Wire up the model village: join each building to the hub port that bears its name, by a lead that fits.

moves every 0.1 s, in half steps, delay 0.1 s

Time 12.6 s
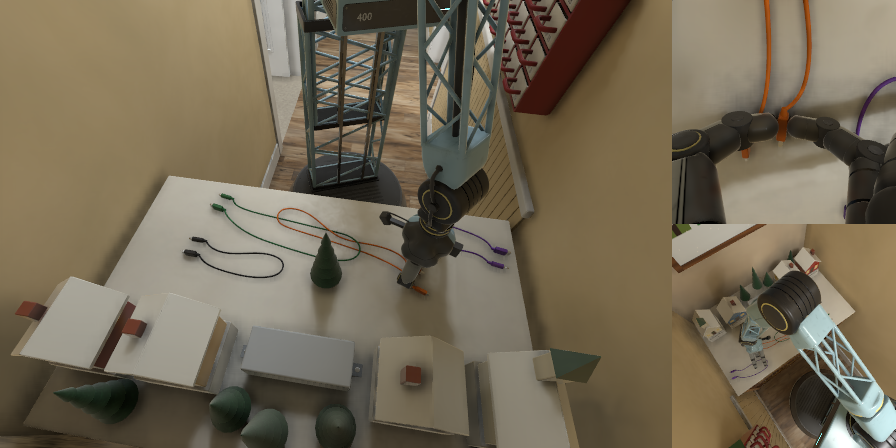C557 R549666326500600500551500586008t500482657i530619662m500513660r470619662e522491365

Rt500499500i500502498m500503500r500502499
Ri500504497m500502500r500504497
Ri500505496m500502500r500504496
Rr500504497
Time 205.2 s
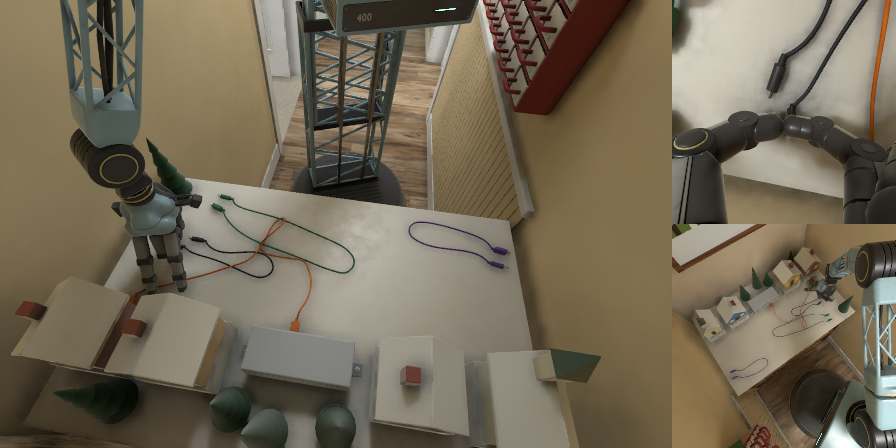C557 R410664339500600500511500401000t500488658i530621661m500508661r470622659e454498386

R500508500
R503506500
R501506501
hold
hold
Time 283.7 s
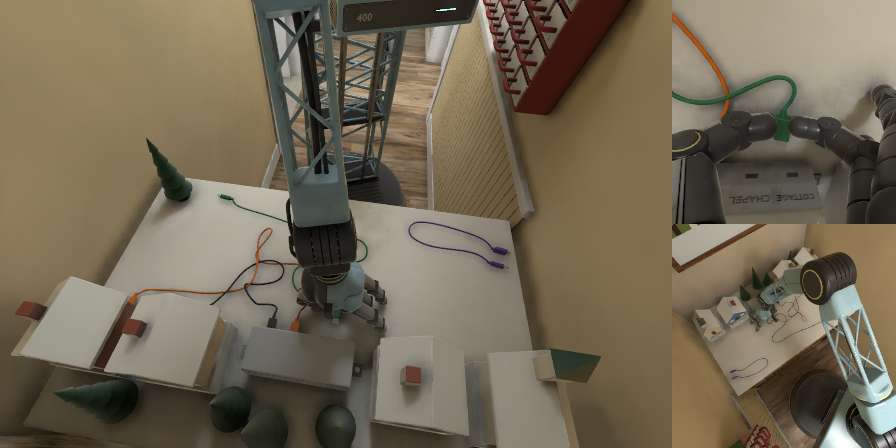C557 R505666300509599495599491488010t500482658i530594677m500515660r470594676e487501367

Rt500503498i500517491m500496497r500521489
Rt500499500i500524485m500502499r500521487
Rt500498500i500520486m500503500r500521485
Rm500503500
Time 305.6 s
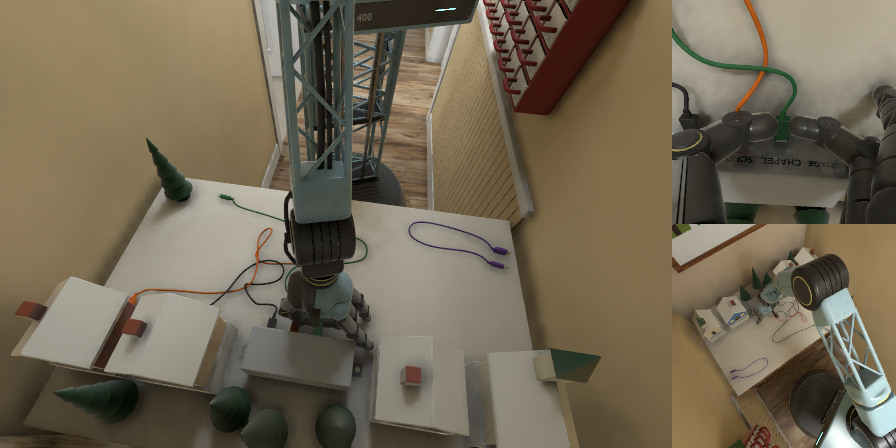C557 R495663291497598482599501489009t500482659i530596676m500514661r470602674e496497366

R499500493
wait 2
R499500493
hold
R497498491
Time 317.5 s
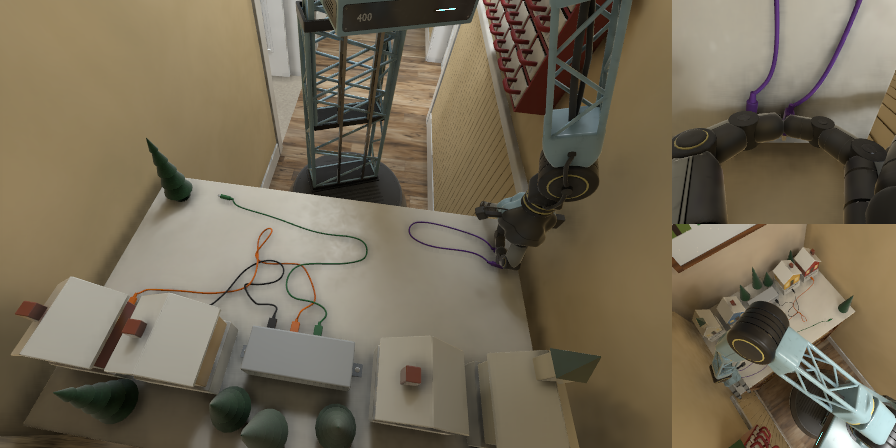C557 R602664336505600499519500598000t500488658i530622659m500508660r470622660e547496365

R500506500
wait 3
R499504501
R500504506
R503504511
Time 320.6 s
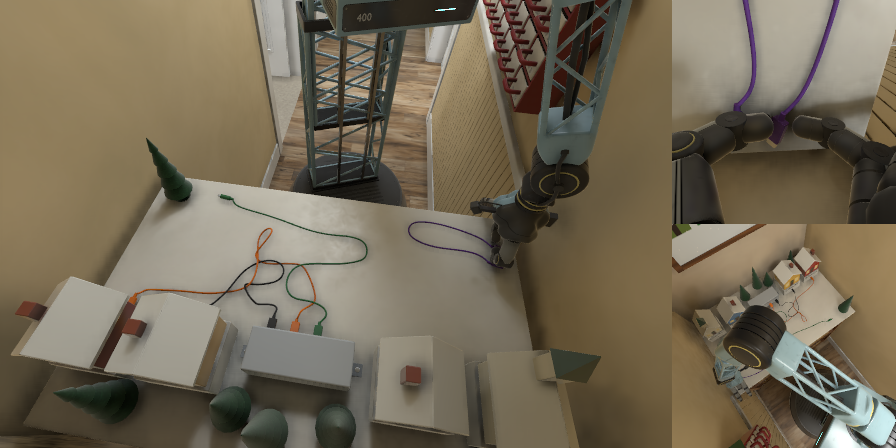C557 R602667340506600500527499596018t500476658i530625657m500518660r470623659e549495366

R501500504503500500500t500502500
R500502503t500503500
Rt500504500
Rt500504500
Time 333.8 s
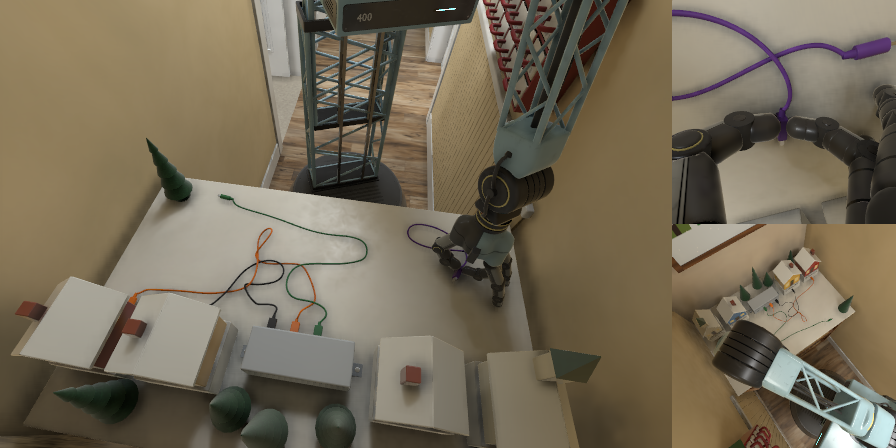C557 R576666323502600491584494446005t500484657i530596676m500513659r470595676e559490371

R501502501t500496500i500500499m500504500
Rt500495500i500510494m500506501r500511494
Ri500512493r500517491
Ri500522486r500517490
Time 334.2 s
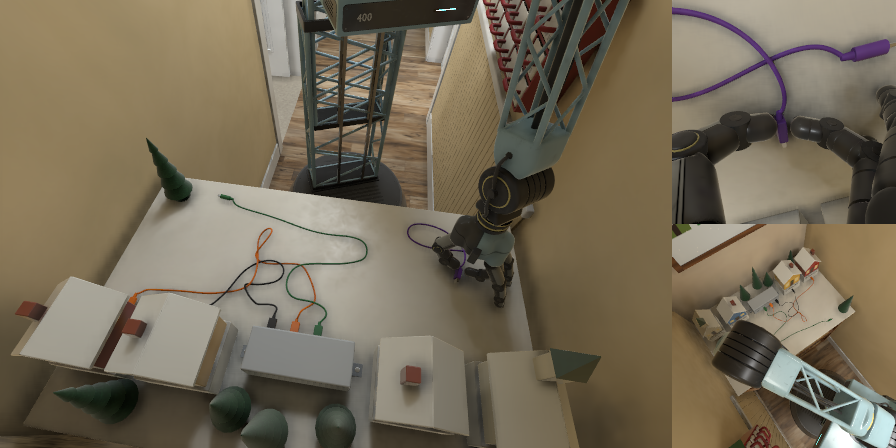C557 R577666323502600491584494446014t500480657i530601673m500517659r470601674e560490371

Ri500519487r500516489
Rr500512490
Ri500506495r500510492
Rt500500501i500503497r500506495
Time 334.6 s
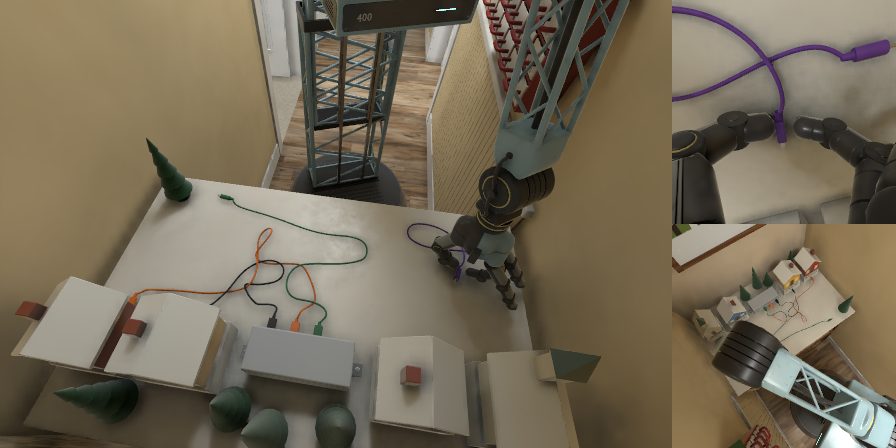C557 R577666323502600491584494446017t500479657i530622659m500519660r470620661e560490371

R500498500t500501501m500499501
R499488501497498503500t500502500i500500499m500498499r500499500
R496480501497494506500t500501500i500501499m500499500r500501499
R486484505499488504500m500498499r500501499
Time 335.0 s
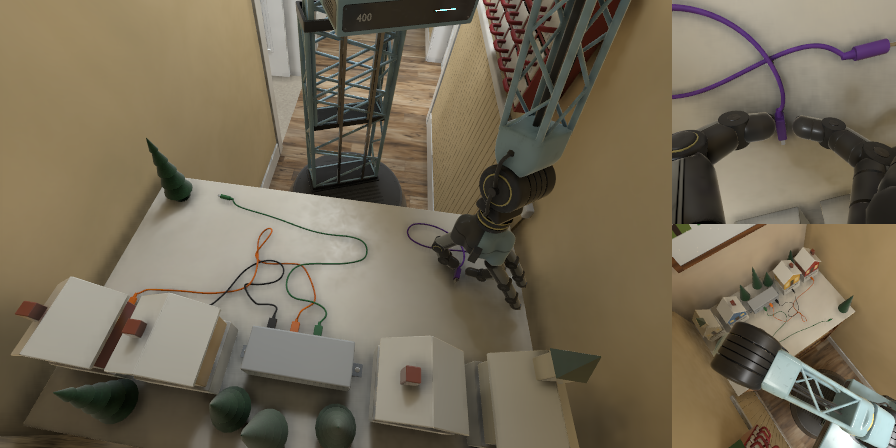C557 R576665323501599490585494447015t500480658i530623658m500518660r470623658e561489372

R473494507500484503500t500504498i500498502m500493497r500497503
R472504505t500499500i500501500m500500501r500500501
R487508504500496500500t500503499i500498502m500496499r500498502
R497510503t500500501i500501499m500502502r500502498
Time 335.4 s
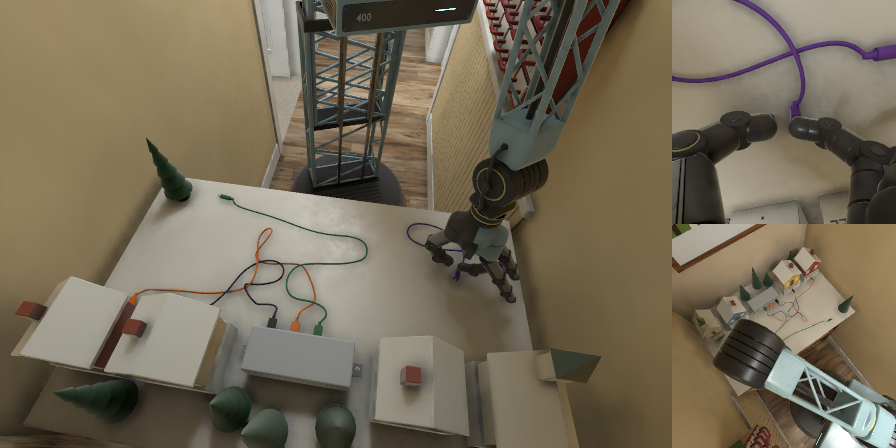C557 R572664324500599490589495454011t500481657i530624657m500515659r470624658e559487373

R500510500
R503504497
R507502496r500504496
R511502494500502500500m500503502
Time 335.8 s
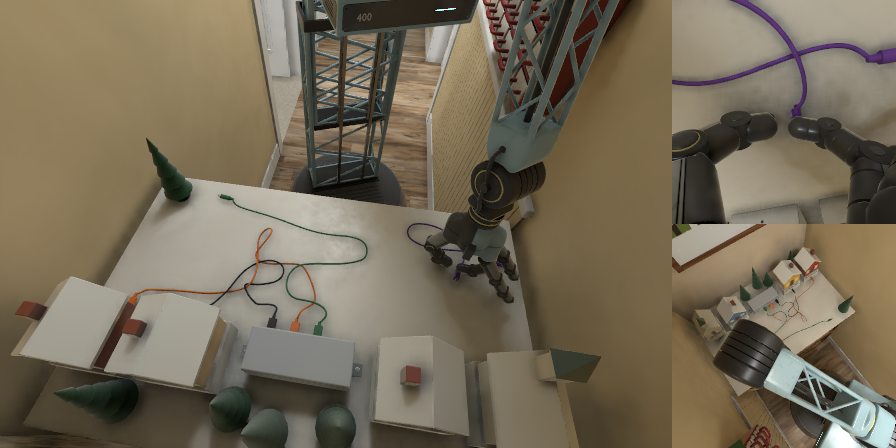C557 R572665324500599490589495455009t500481658i530624657m500514658r470622660e559488372

R513502493500504500500m500504503
R513502493500506500500r500503497
R511504494m500505504
R510506493500504500500m500505504
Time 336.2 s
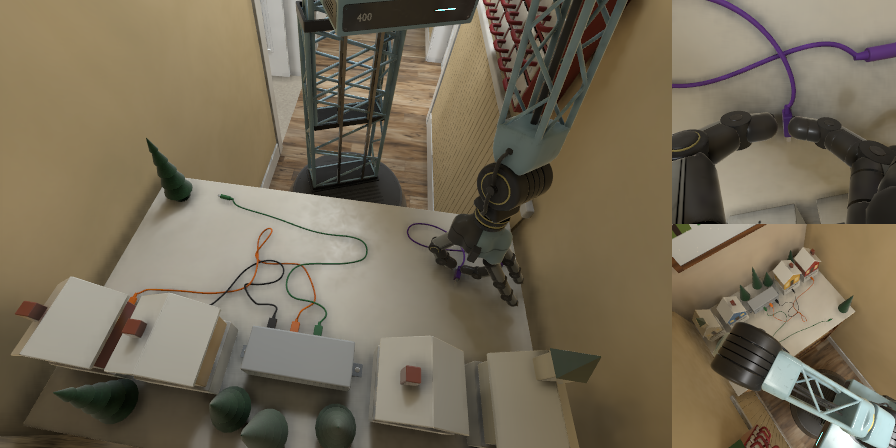C557 R575665323500599490588495452009t500481658i530624657m500514658r470621660e560489372

R509508494500506500500m500506504
R507510496500506500500
R506510497500504500500m500500501r500503497
R504504499m500497499
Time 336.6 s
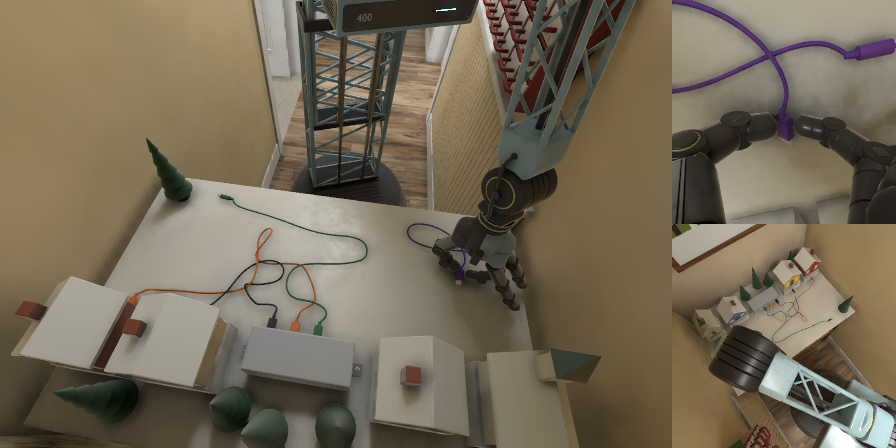C557 R576666322500599490586495449015t500481658i530624657m500519662r470621660e562490372

R501502499m500497498
Rr500503497
hold
Rr500503497
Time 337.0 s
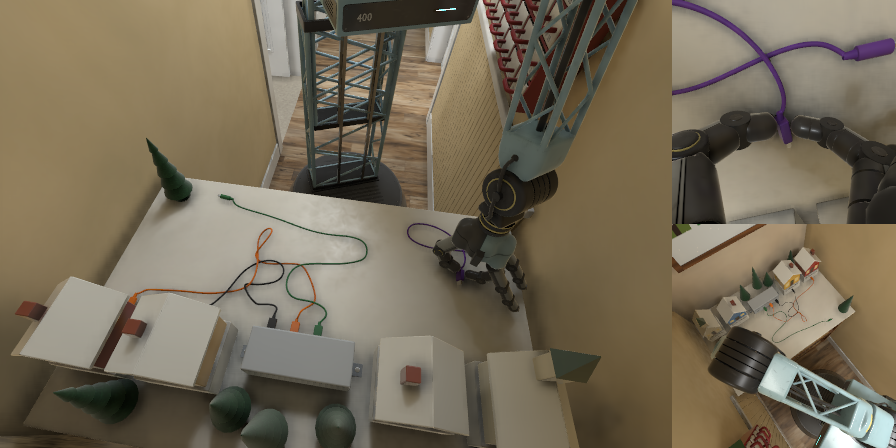C557 R577667322499599490586495449012t500481658i530624657m500517660r470619662e563491372

Rr500503497
R500498500r500503497
R499490499503492497500r500503497
R497482497507484496500t500502500m500498500r500507494
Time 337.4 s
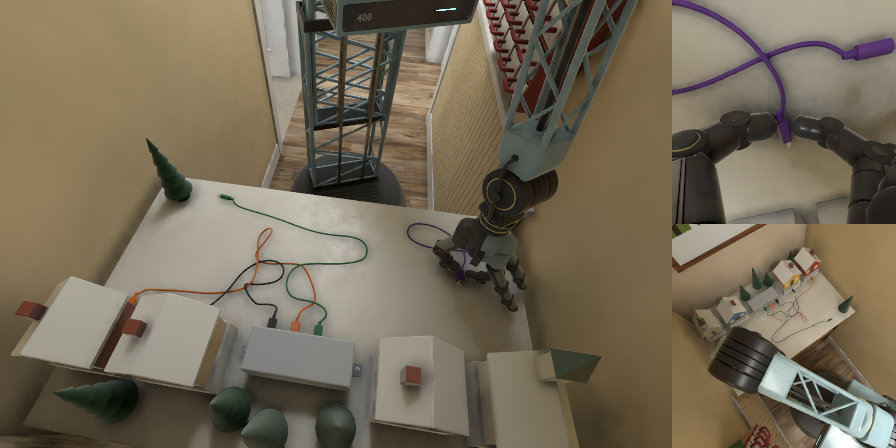C557 R577667322500599490586495449012t500481658i530624657m500517660r470617663e563491372

R493478496506474497500t500501499m500498499
R494482497501470499500t500502499i500495504m500496498r500504496
R499492501501470499500t500503500i500501500m500497500r500504496
R499502501501476499500t500504501m500496501
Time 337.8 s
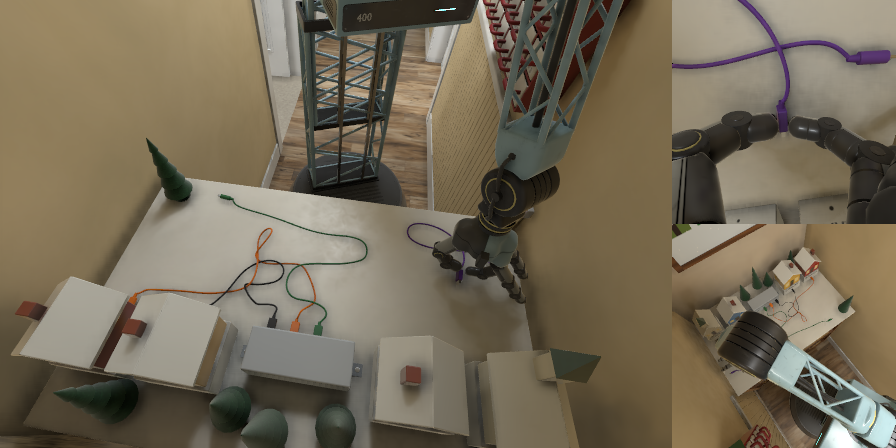C557 R576663322503600493594495466008t500483657i530622659m500514659r470620661e554489370

R496510499500486500500t500504500m500496501
R500510500t500504500m500495500
R503506500t500504500m500495500
Rt500504500m500497500
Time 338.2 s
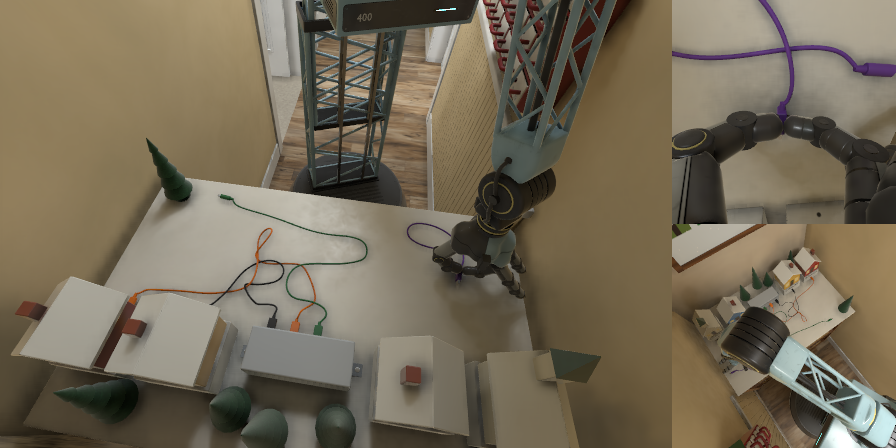C557 R576664322503600493597495475000t500487658i530625656m500509660r470620661e551490369

Rt500499500m500499500
Rt500501499i500497503m500496498r500503497
Rt500502498i500493506m500495497r500499501
R499498501503502503500t500502499i500493506m500496498r500497502
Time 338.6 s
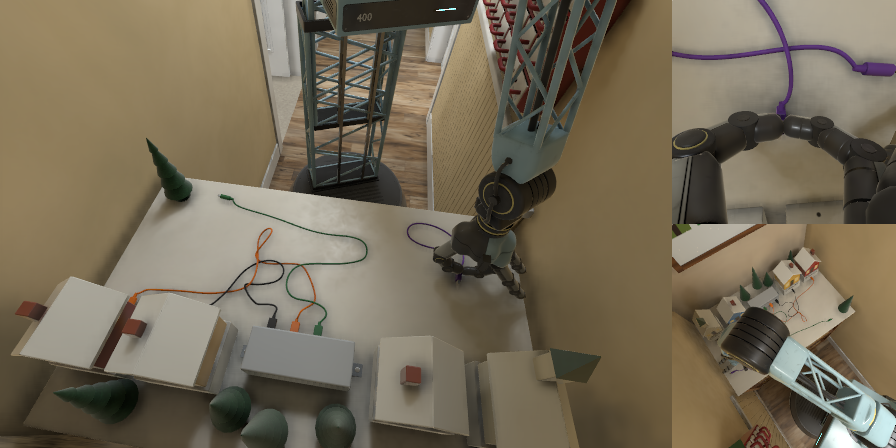C557 R576664321503600493597495474000t500488658i530624658m500508660r470620661e552490369

R496494501504504507500i500494505e530498510
R493494504503504506500t500501500i500495504m500497499
R490498507i500497502m500498499r500497502
R489504503i500499500r500498502
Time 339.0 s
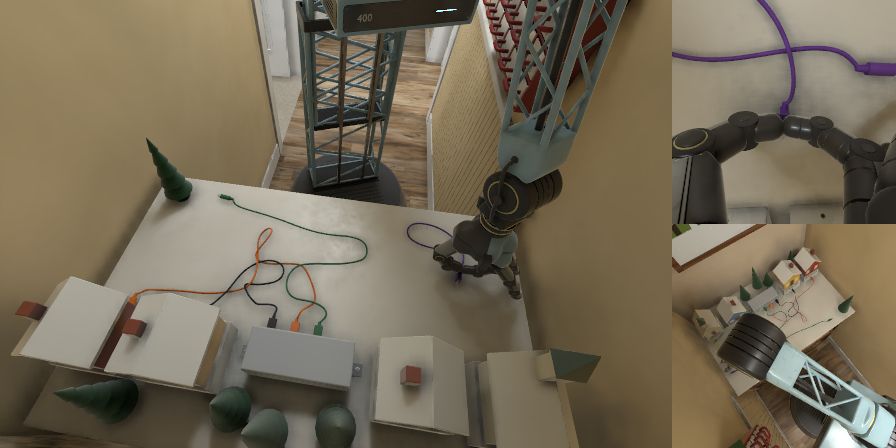C557 R575664322500600495596499472000t500488658i530616664m500508660r470617663e555490370

R494508500t500501500m500498499r500499500
R506508497i500502499r500501499
R510504499i500502498r500503498
R511504497i500502499m500499500r500503498
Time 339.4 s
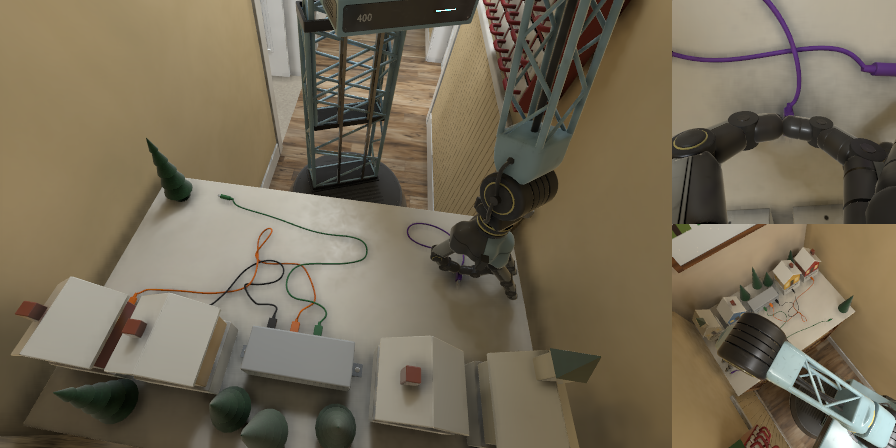C557 R575665322500600495596498472000t500488658i530617663m500507659r470616664e555490370

R514504497i500502498r500502498
R514504497r500501499
R513506496t500501500i500502498
R510508496r500501499
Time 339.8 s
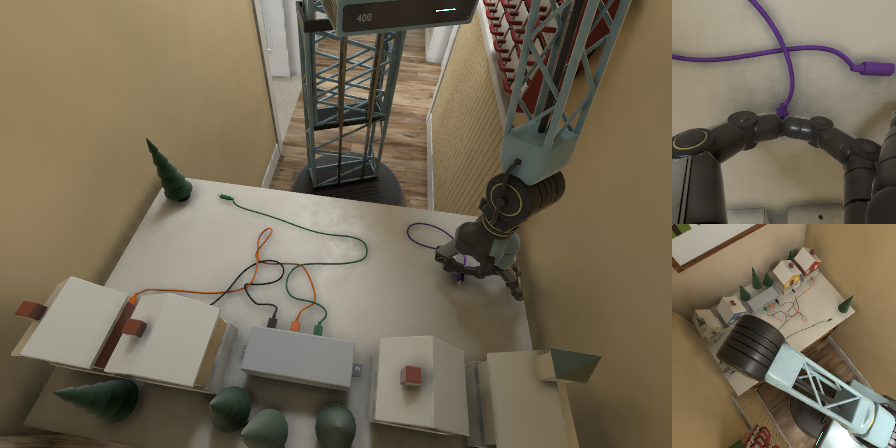C557 R577664321500600495596498472000t500487658i530615665m500507659r470619662e556490370

R507510499
R501514499r500501499
R497516500
hold
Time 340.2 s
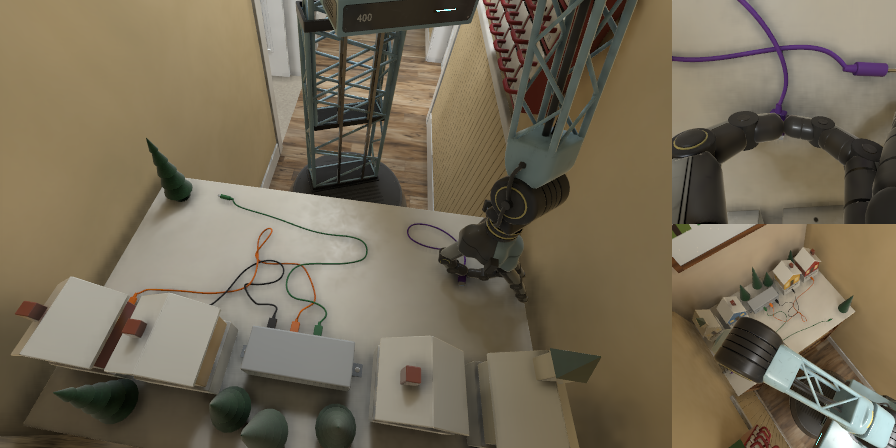C557 R579666321500600495596499472000t500488658i530618663m500509660r470619661e557492370

hold
R499502501496500501500i500505496
R497502503494502503500t500499500m500499499r500502499
R496502507493504501500t500496501i500505496m500503500r500504497
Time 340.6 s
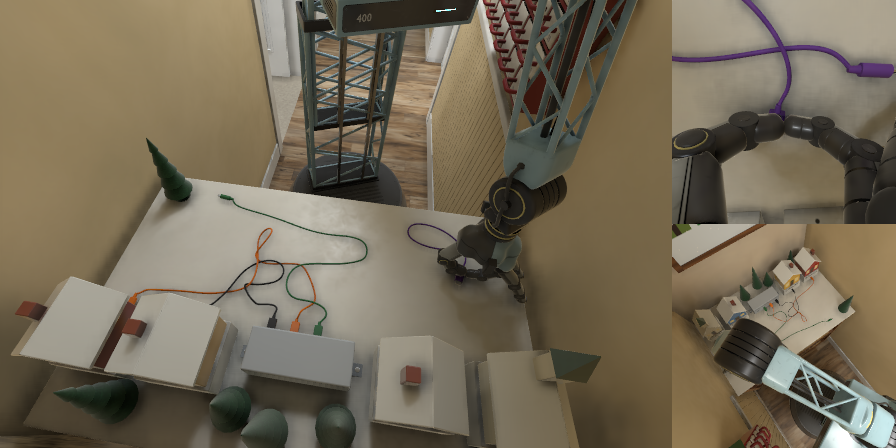C557 R578666321499600494596499472000t500488657i530619662m500509661r470620661e559492370

R494502508492502500500t500494501i500504496m500506500r500504497
R493502507490502501500m500506500r500502498
R497502506491502503500t500495502
R499504504494502503500t500495502
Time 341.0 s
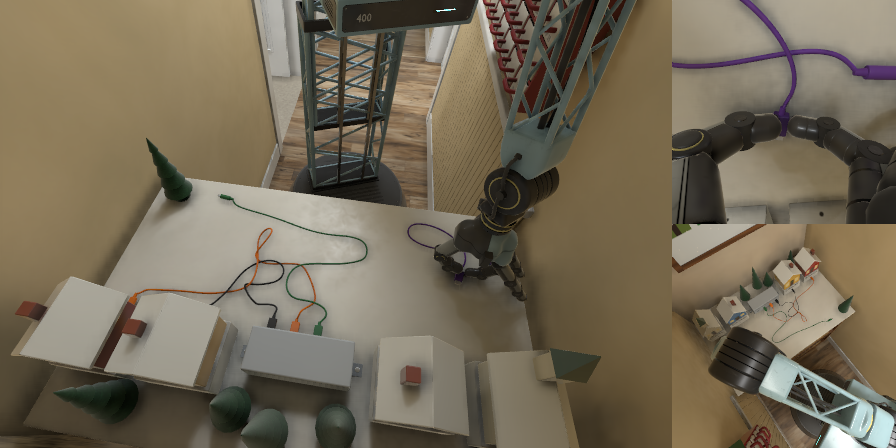C557 R577666322499599488595498470006t500485657i530624658m500514660r470624658e563491372

R499506504
R499506501t500496502
R500506500t500496503
R500506500
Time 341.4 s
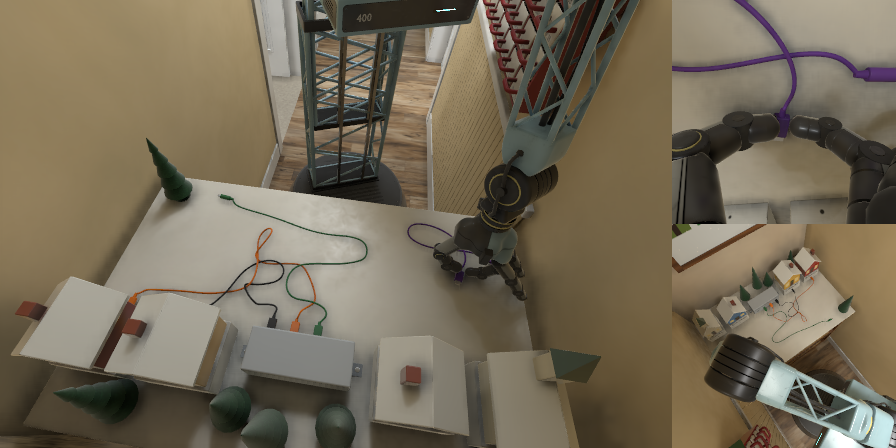C557 R577667322498599486595498470009t500483656i530624657m500515660r470625657e567491374

Rt500496504
hold
Rt500495504
Rt500495504
R500504500
R500502500t500493505m500502500
R499500501499504499500
R499502501499508499500m500501500
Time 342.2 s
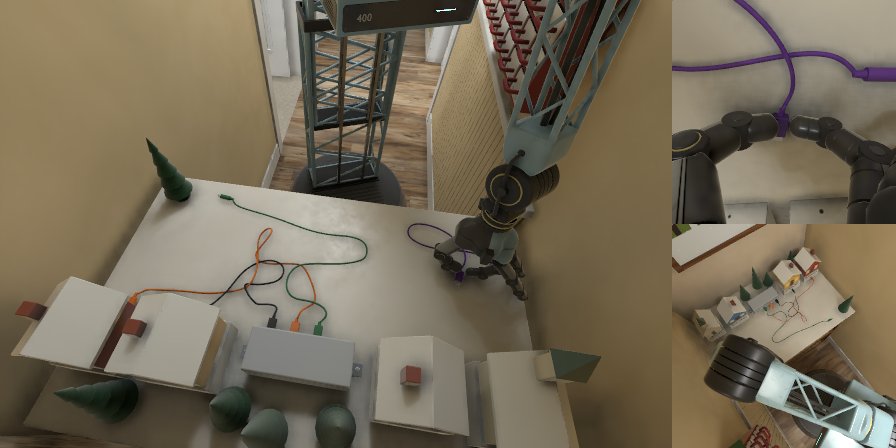C557 R578666322497599486595498470010t500482657i530624657m500516660r470625657e567490374

R499504501500508500500t500494504
R499506501
hold
hold
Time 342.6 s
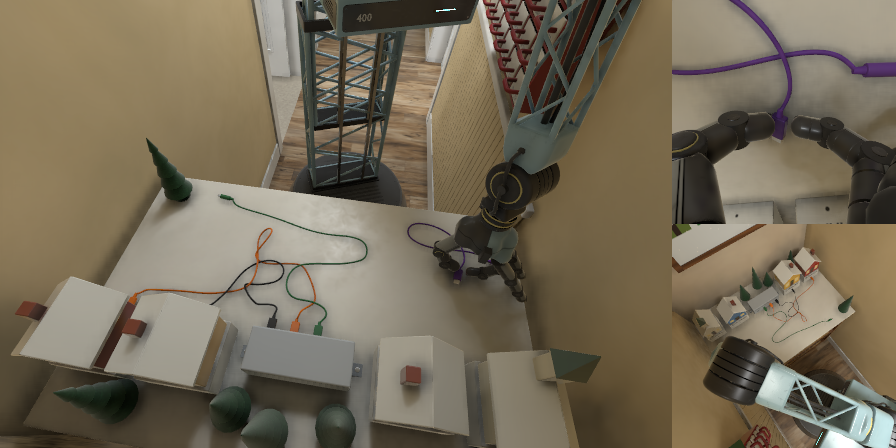C557 R577666323497599486594498465015t500478659i530624657m500517660r470625657e568490374

Rt500503499
Rt500504497
Rt500504497
Rt500503498
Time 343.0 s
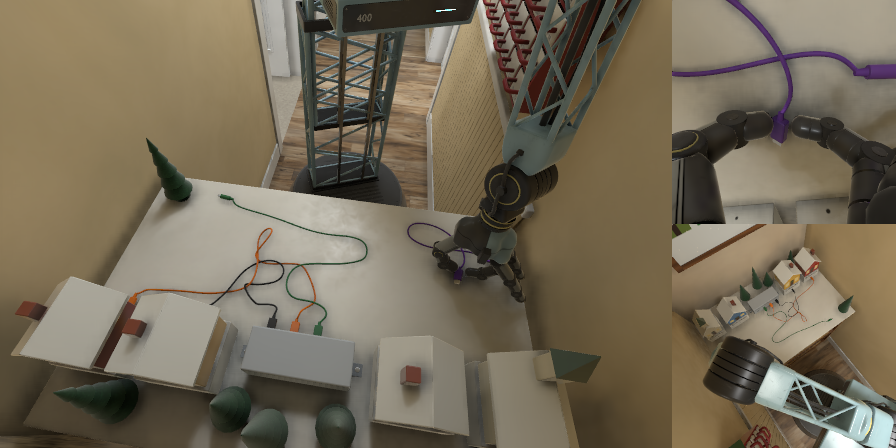C557 R577667323497599486594498465016t500477661i530624657m500517660r470625657e568491374

hold
hold
hold
hold
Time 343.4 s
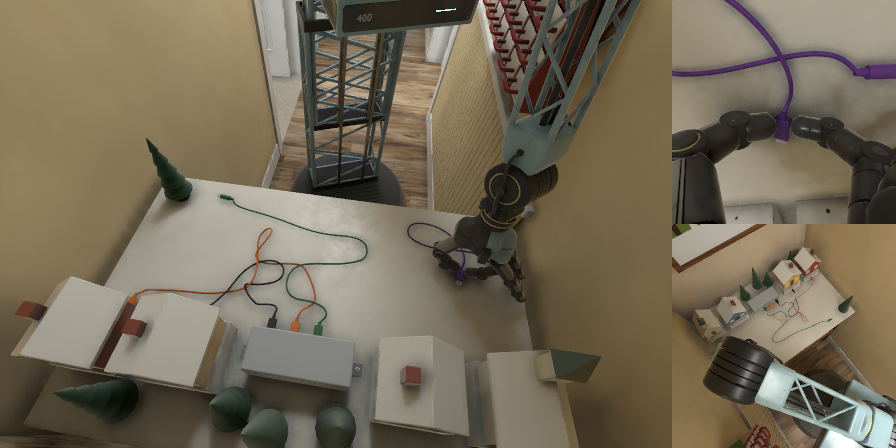C557 R577667323497599486594498465013t500481658i530624657m500517660r470625657e568491374

hold
R499502501496500487500
R496500501492498477500
R490498501490500473500
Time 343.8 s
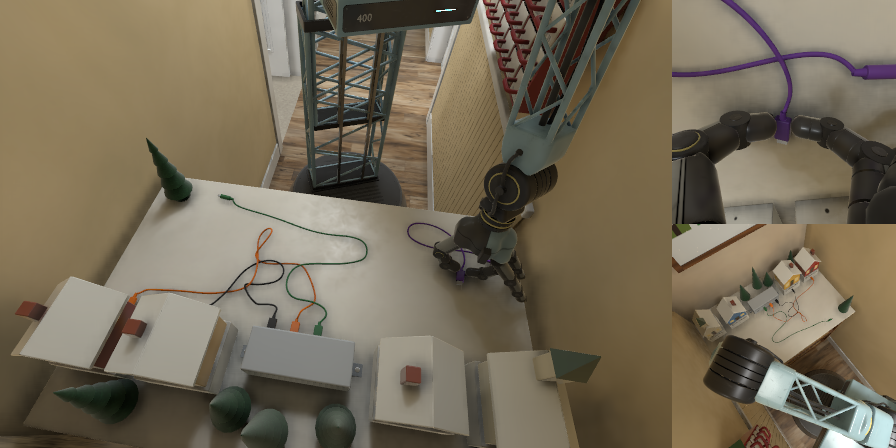C557 R578667323500599485594495465013t500481658i530624657m500517660r470625657e565490373

R496498501492500474500
R501500501495500483500
hold
hold
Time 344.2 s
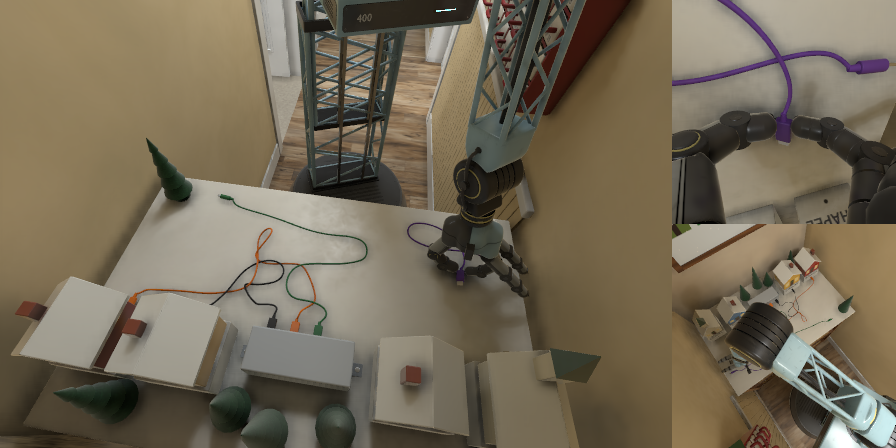C557 R577667323515597480592479466013t500481658i530624657m500517660r470625657e548490368

hold
hold
hold
hold
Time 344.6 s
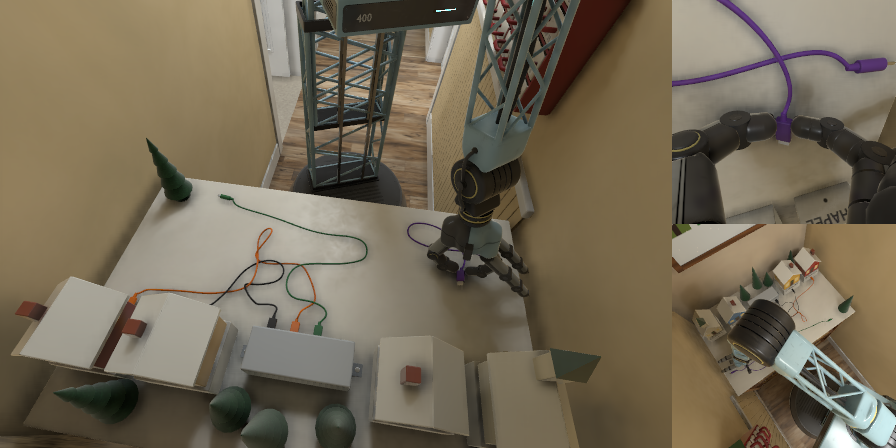C557 R577667323516597479592478466013t500481658i530624657m500517660r470625657e546490368

hold
R499498501
R500494500t500501500m500498500
Rt500504500m500495500
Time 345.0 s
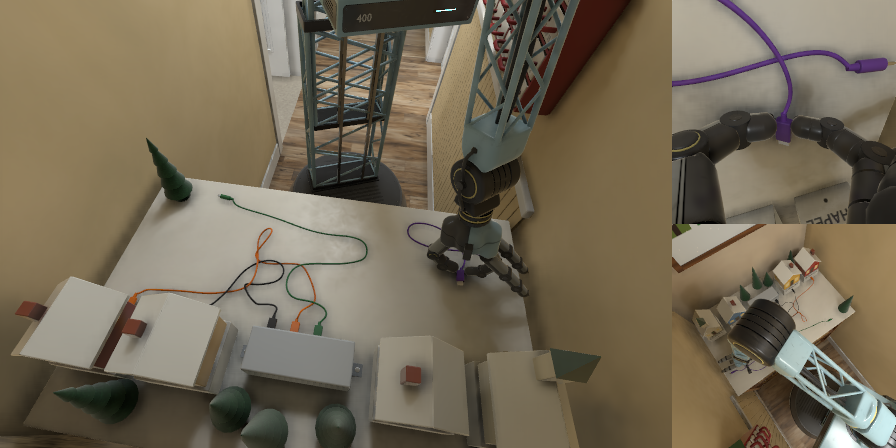C557 R577667323516597480592478466013t500481658i530624657m500517660r470625657e546490368

Rt500505500m500495500
Rt500500499m500499499
Rt500501498i500498502m500496497r500498502
Rt500503497i500493506m500493495r500493506
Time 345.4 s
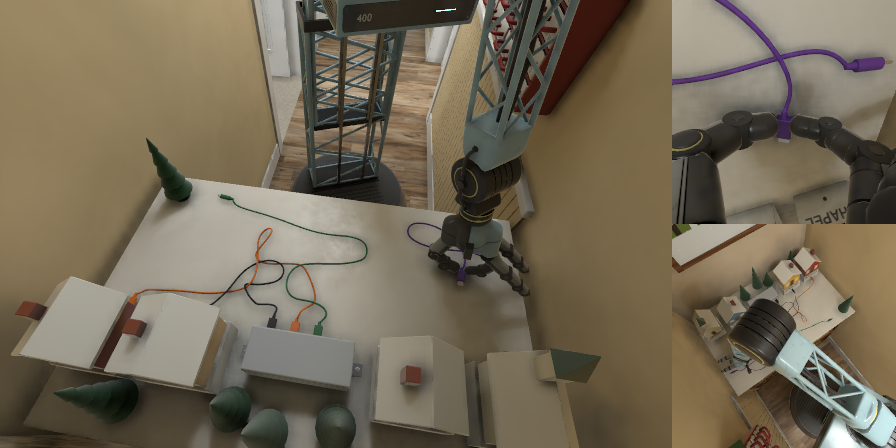C557 R577666323516597480592478466010t500482659i530624657m500515661r470625657e546489368

Ri500493506m500494497
Ri500492506r500492506
R500500500i500492506r500492506
R501502499501500501500i500492506r500492506
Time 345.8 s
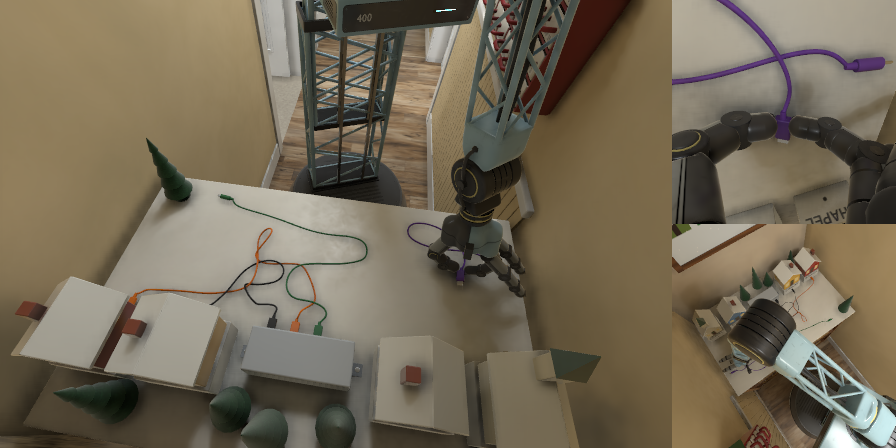C557 R577666323516597480592478466010t500481658i530617663m500515660r470617663e546489368

R504504499503500506500i500492505r500492505
R504506499503500509500i500492505r500492505
R504506499501500507500i500492505r500492505
R503504500i500492505r500492505
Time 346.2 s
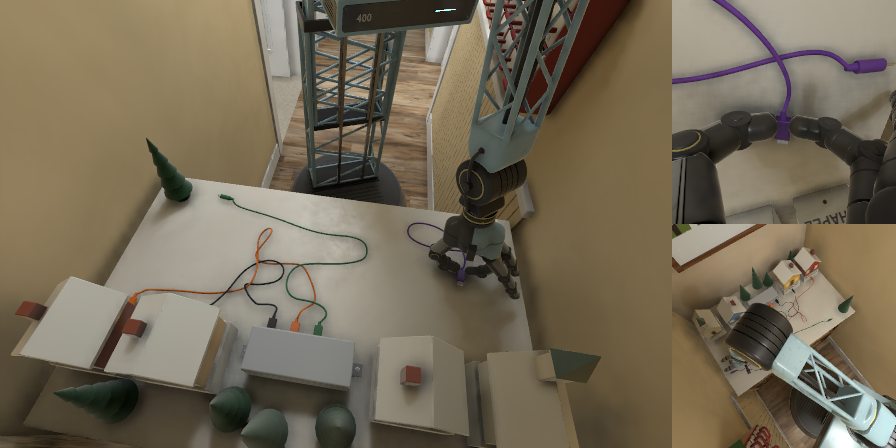C557 R577666323513597481592481466010t500482658i530607670m500515660r470607670e550490369

Ri500492504
hold
hold
Ri500497501
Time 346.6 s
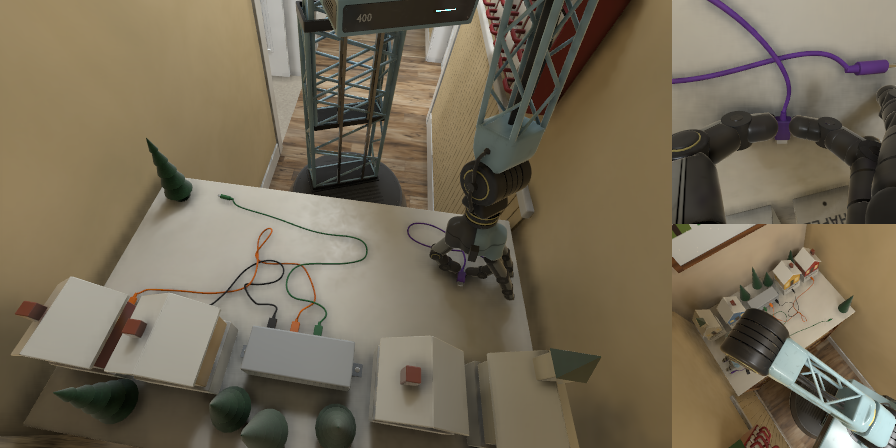C557 R578667322512598481592482466010t500482657i530598675m500515660r470600675e552490369

hold
R500500500t500506497i500502499m500489494r500502498
Rt500510495i500504498m500483490
R501496501t500512494i500502499m500480488r500500499
R501494501i500499500r500496502
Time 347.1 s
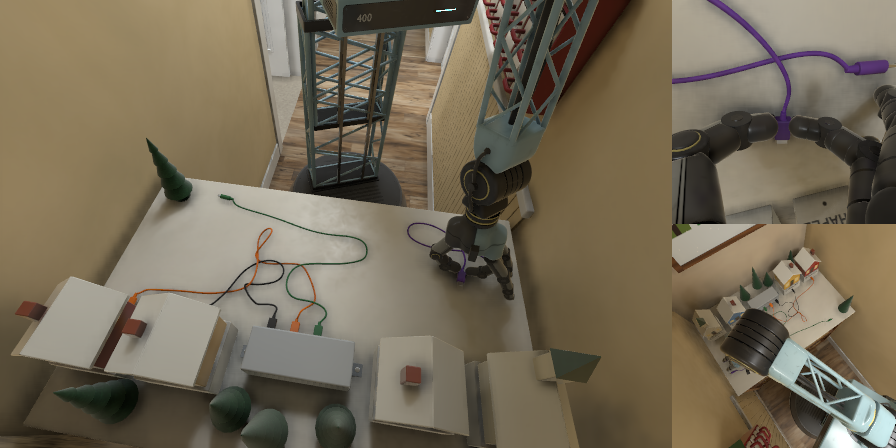C557 R578667322512598481592483466009t500482658i530597675m500515660r470600674e552490369

R499488499501496504500i500497501r500495502
R493480496504492510500i500498501r500496502
R486476494505490514500t500513492
R477476494504488516500
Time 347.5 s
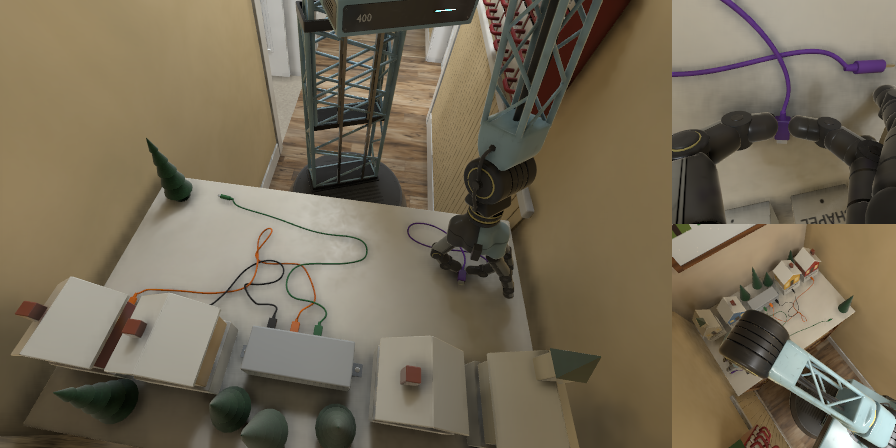C557 R577664322509598483594486469009t500482658i530596675m500514660r470596675e554488371

R477484494503490511500
R487490496
hold
R500500500501500501500
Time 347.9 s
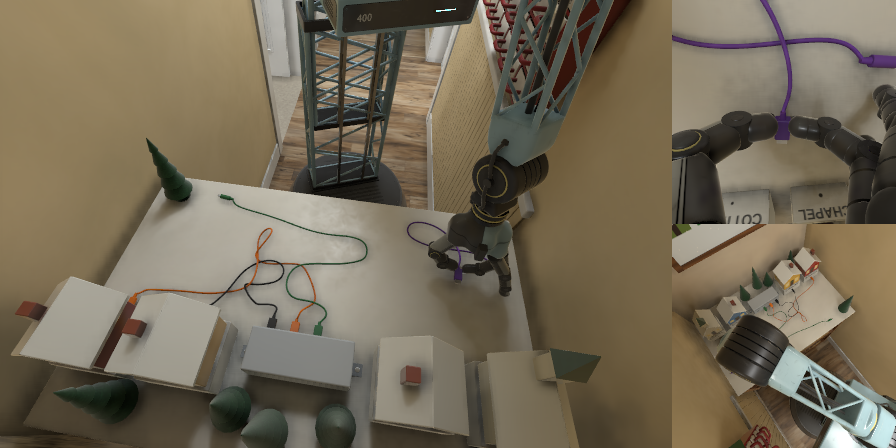C557 R573661321503599485596493475009t500482658i530595676m500514660r470595676e556485373

hold
hold
hold
R477496491500498500500
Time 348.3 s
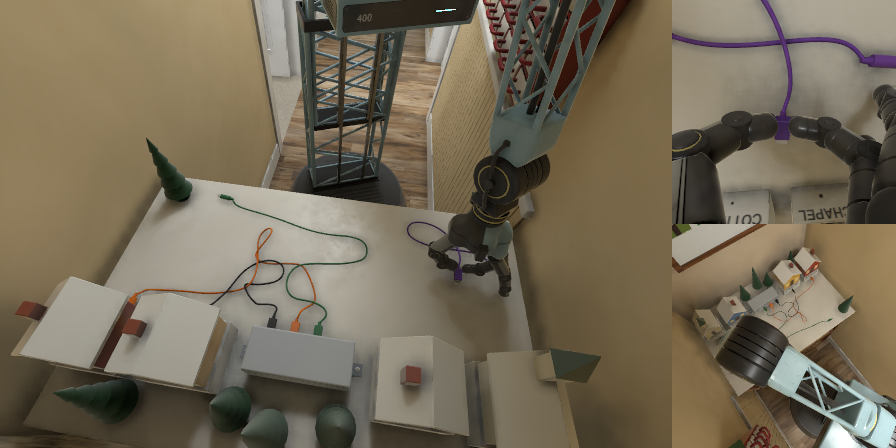C557 R574661321502599486597494475009t500482658i530595676m500514660r470595676e556485373

R454494481499496501500
R428492472499492501500
R418494471500490503500
R411494469501492501500
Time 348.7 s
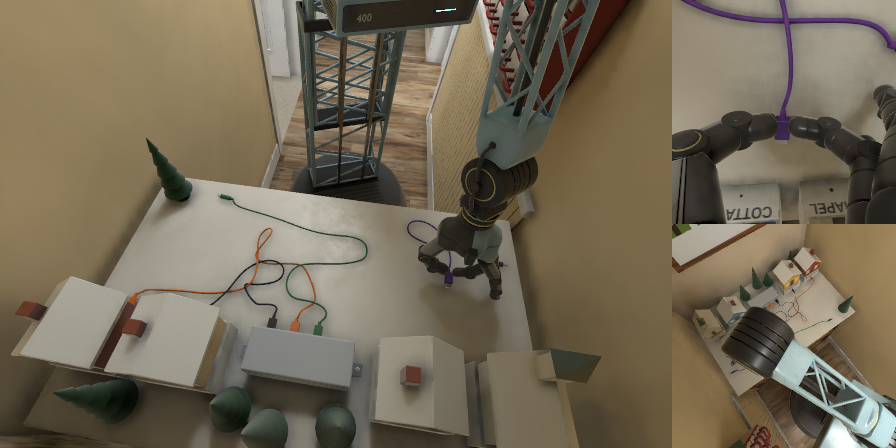C557 R565660318502599485597495478009t500482658i530595676m500514660r470595676e550485372

R408494469500492500500
R407496471499492501500
R408498472500492503500
R408498469500494503500
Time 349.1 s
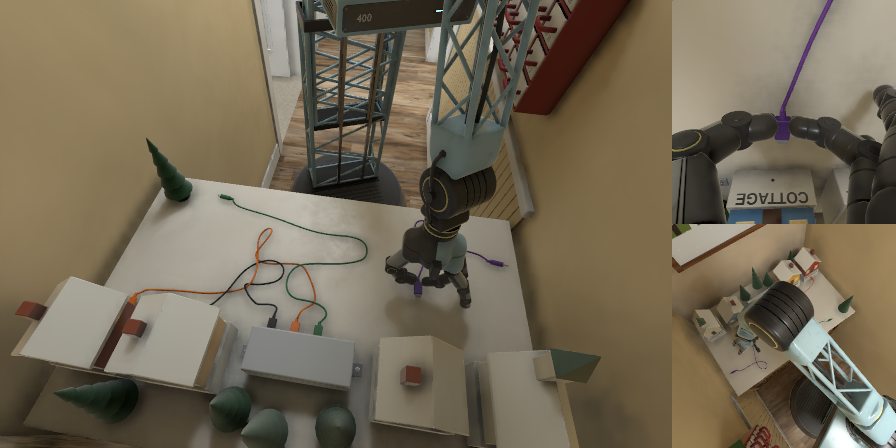C557 R547659312502599485599496484009t500482658i530595676m500514660r470595676e532485369

R407498465500494500500
R408500469500494500500
R410502474499494501500
R417502475500496503500
